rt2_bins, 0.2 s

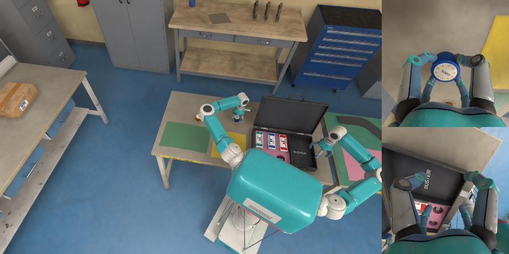R 450 -180 152, 0 0 -100, -100 8 0, 90, tips 0 -52 123, 52 0 123, 0 52 123, -52 0 123. L 478 403 70, 1 1 -100, -38 -93 -1, 47, tips 0 29 123, 29 0 123, 0 -31 123, -31 0 123. Base. Camera -564 162 1360, 49 31 -82, 54 -84 1

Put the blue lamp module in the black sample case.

0 128 128 128 128 128 128 73 128 128 128 128 128 128 128 128 128 128 128 128 102 114 139 128 128 128 191 128 128 128 128 128 128 128 128 128 128 128 128 128 128 128
